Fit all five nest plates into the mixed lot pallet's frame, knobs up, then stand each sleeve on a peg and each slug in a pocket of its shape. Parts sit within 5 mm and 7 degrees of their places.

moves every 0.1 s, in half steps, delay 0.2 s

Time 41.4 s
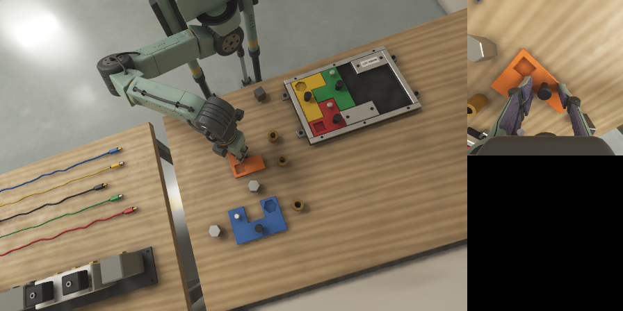C571 R468685307500600500411500546035e393642355

hold
hold
hold
hold
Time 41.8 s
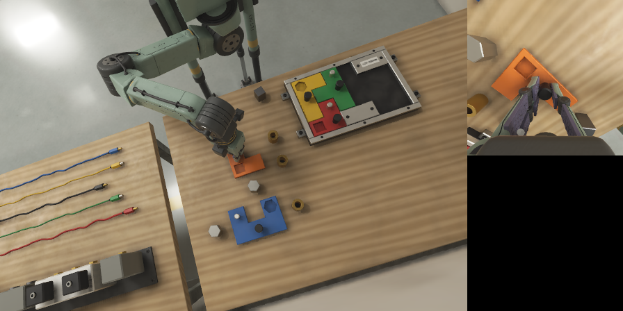C571 R468685307500600500411500546021e393642355

hold
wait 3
R501484499
R501466499
R500438500e511470506
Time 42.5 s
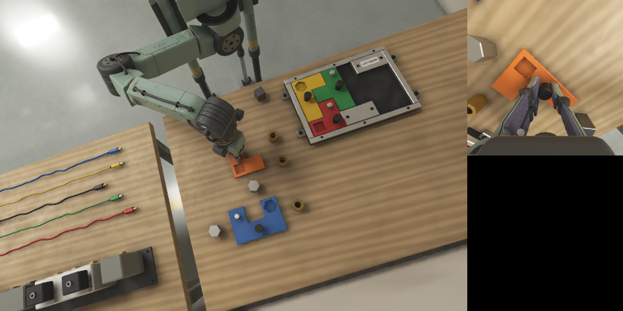C571 R468683307500600500411500546021e394641355

R503420503
R521418513
R542432526e531454494
R564462536
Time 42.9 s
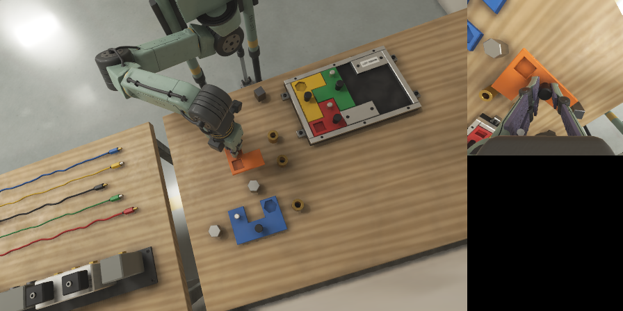C571 R471667309500600500411500546021e397634355

R579482543
R585498543
R586502544e548498458
R585500545
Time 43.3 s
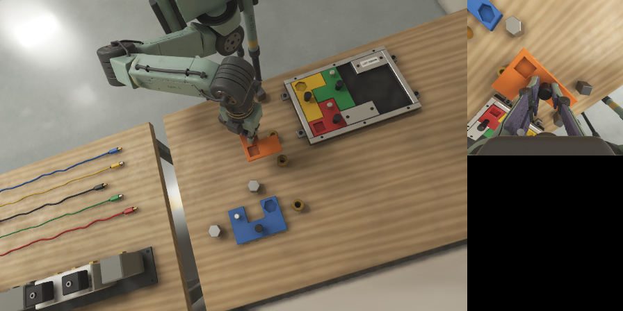C571 R488664318499600500411499546021e406627351

R585496545e555504453
R583494550e562504452
R582498551501502499500
R583500550e572504459
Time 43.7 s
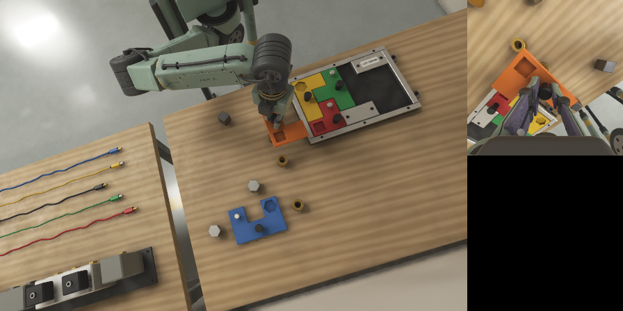C571 R504663327499600500411499546021e418627341

R588498548
R586498544e585504463
R585498545499500499500e588508466
R585502545
